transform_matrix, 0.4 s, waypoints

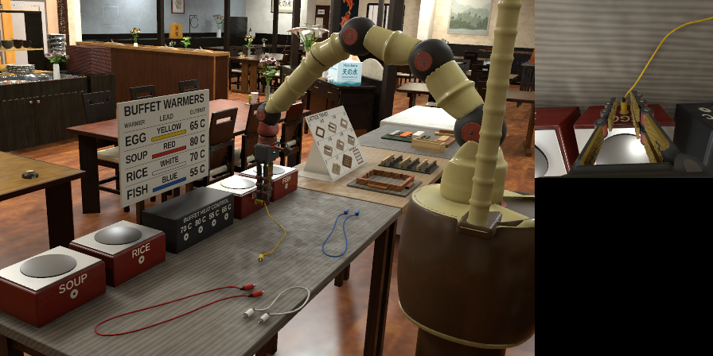R 725 -68 79, 0 0 -100, -6 100 0, 27. Base. Camera -243 1490 674, 50 -82 -28, -84 -54 4
matrix: -0.998 -0.056 0.001 0.725 -0.056 0.998 0.001 -0.068 -0.001 0.001 -1.000 0.079; gripper: 0.027
base: 0.000 0.000 0.000

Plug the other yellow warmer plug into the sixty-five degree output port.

matrix: -0.971 -0.238 -0.002 0.687 -0.238 0.971 0.003 -0.056 0.002 0.004 -1.000 0.110
